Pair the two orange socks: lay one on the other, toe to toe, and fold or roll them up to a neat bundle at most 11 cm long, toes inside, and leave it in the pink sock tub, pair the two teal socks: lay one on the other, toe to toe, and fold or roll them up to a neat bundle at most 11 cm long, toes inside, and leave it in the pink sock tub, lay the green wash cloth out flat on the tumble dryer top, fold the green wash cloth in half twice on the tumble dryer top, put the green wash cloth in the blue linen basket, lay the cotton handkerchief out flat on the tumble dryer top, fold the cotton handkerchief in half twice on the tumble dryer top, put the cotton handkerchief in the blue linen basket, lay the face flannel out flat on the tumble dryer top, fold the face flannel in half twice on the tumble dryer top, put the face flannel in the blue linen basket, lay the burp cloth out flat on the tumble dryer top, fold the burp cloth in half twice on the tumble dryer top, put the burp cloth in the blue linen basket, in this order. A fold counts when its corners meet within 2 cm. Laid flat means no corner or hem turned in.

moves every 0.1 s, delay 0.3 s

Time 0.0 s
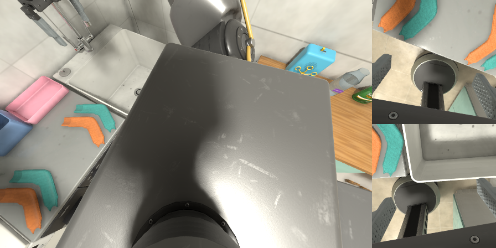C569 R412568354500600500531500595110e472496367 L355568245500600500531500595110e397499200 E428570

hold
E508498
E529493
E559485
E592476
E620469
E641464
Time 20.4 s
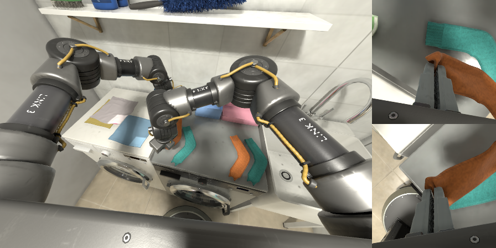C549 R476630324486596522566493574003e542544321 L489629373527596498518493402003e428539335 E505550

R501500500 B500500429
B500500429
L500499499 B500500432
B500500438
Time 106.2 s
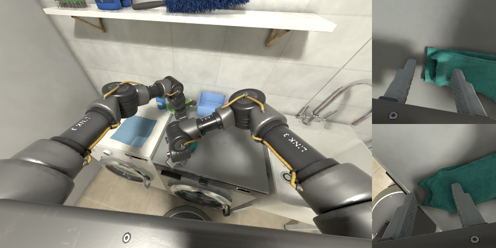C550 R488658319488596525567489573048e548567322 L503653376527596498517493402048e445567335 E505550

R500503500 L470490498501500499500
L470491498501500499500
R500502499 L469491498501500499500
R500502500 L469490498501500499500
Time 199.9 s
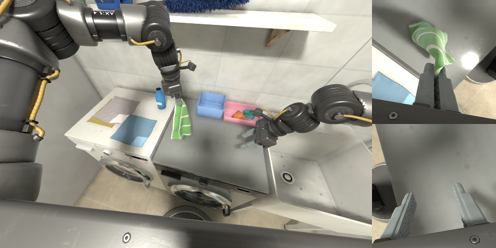C550 R565619325456588516534500594051e646547281 L494591358516599503518500402004e427515328 E505550

L499488499500507501500
L499495500
hold
hold
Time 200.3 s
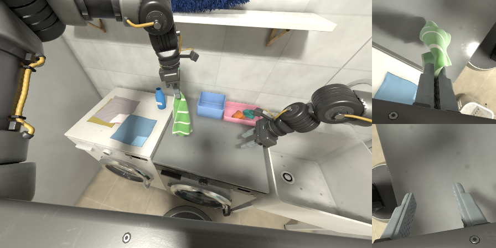C549 R565619325456588516534500594051e646547282 L493581356514599500502500400003e429505324 E505550

hold
hold
hold
hold
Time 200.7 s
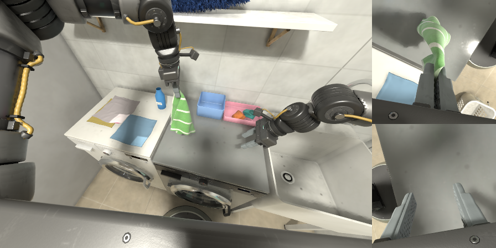C549 R565619325456588516534500594051e646547281 L493580356514599500500500400003e430504323 E505550

hold
hold
hold
hold
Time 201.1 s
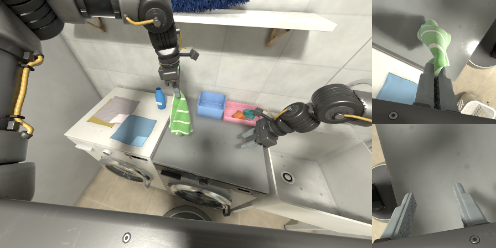C549 R565619325456588516534500594051e646547281 L493580356514599500500500400003e429504323 E505550

hold
hold
hold
hold
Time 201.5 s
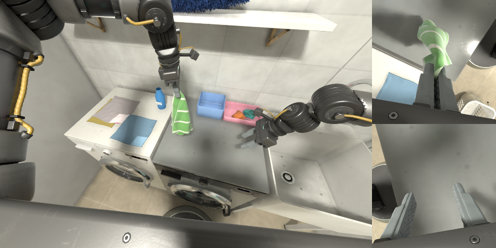C549 R565619325456588516534500594051e646547282 L493580356514599500500500400003e429504323 E505550

hold
hold
hold
hold
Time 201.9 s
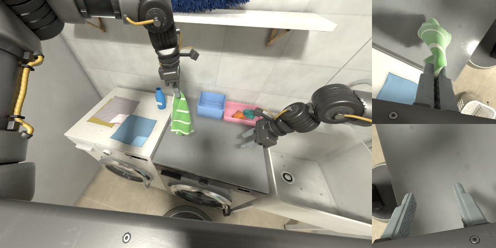C549 R565619325456588516534500594051e646547282 L493580356514599500500500400003e429504323 E505550

hold
hold
hold
hold
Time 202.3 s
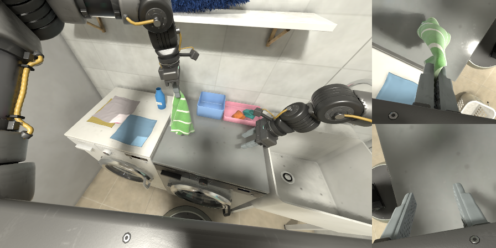C549 R565619325456588516534500594051e646547282 L493580356514599500500500400003e429504323 E505550

hold
hold
hold
hold
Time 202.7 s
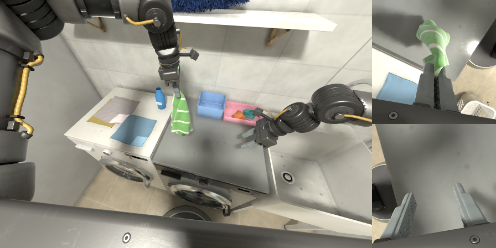C549 R565619325456588516534500594051e646547282 L493580356514599500500500400003e429504323 E505550

hold
hold
hold
hold
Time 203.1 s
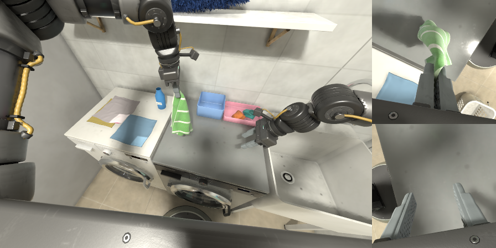C549 R565619325456588516534500594051e646547282 L493580356514599500500500400003e429504323 E505550

hold
hold
hold
hold
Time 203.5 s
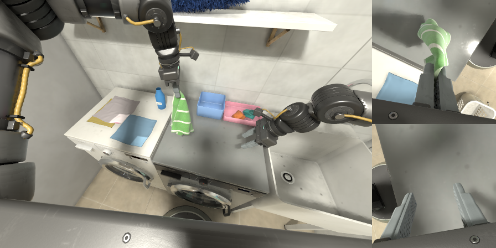C549 R565619325456588516534500594051e646547282 L493580356514599500500500400003e429504323 E505550

hold
hold
hold
hold
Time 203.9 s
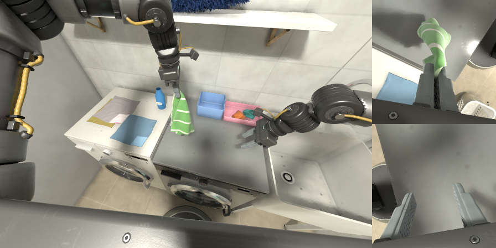C549 R565619325456588516534500594051e646547282 L493580356514599500500500400003e429504323 E505550

hold
hold
hold
hold
hold
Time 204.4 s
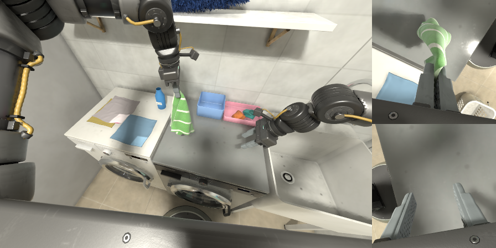C549 R565619325456588516534500594051e646547282 L493580356514599500500500400003e429504323 E505550

hold
hold
hold
hold
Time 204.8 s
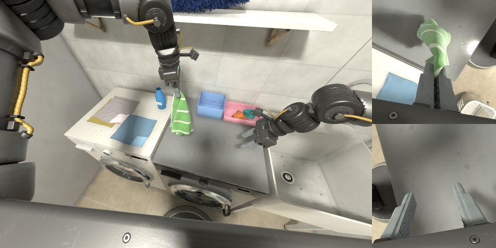C549 R565619325456588516534500594051e646547282 L493580356514599500500500400003e429504323 E505550

hold
hold
hold
hold
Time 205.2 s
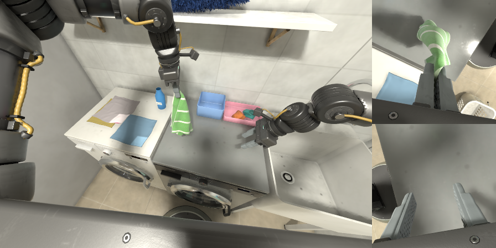C549 R565619325456588516534500594051e646547282 L493580356514599500500500400003e429504323 E505550

hold
R498500500501501500500 L499499501500498500500
R495500501501502501500 L499499503500496500500
R490501502501503502500 L498499505500492501500
R487501504502504503500 L497500507499488501500e503497499
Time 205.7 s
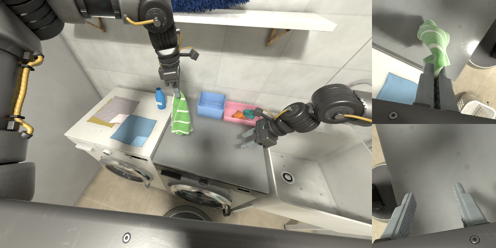C549 R565619325456588516534500594051e646547282 L493580356514599500501500400003e429504323 E505550

R486501505502505504500 L497500509499486500500e503494497
R485501505502506504500 L497499509500485500500
R485501505502506503500 L497498508500485501500
R484500505503506504500 L496499508500485501500
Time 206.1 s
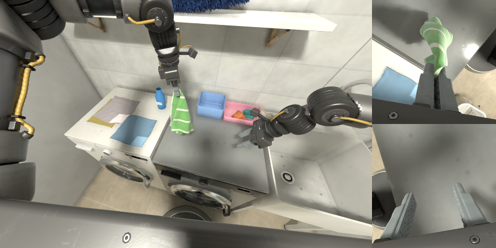C549 R560620326454586520539499592051e645548283 L492580359513599501514499401003e430504323 E505550

R485501505503506504500 L496499509500484500500
R485501505502505504500 L497499509500484500500
R485500507502505504500 L497499508500485501500e505496498
R485500507502506504500 L497499508500485501500e506493496
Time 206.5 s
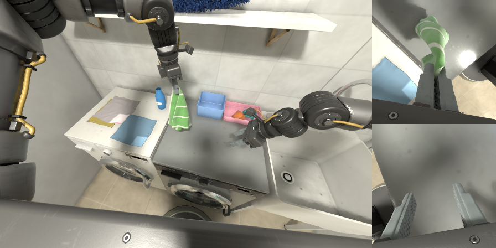C549 R554620329451583527547499588051e644551286 L490580362512599504535499406003e431503323 E505550

R484500506503506504500 L497498508500485500500e505495497
R484500505503506503500 L497499507500485500500
R485500506502506503500 L496499507500485501500
R485500507502506504500 L496500507500485501500
